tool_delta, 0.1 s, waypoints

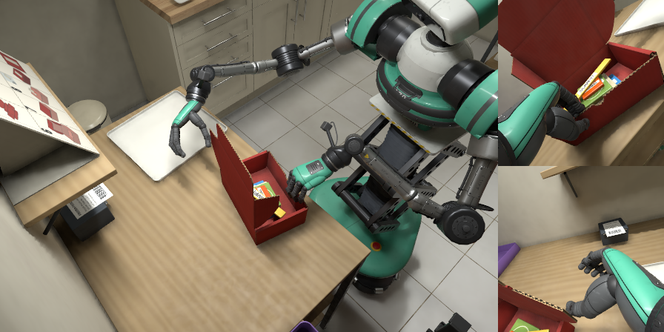R -176 805 672, 35 61 -71, -90 1 -44, 63, tips 15 8 124, 21 86 125, 4 86 125, -13 86 122, -27 88 109. L 109 898 578, -25 96 -11, 90 27 34, 0, tips 16 -38 124, 21 -52 125, 4 -50 125, -13 -49 122, -28 -50 109. Base. Camera 1785, -2 80 60, 100 3 0

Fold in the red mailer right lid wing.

R500500500500500499501t500500500i500500500m500500500r500500500l500500500 L501501500500500500500t503473488i499513494m501508495r501504499l501501500 B500500499
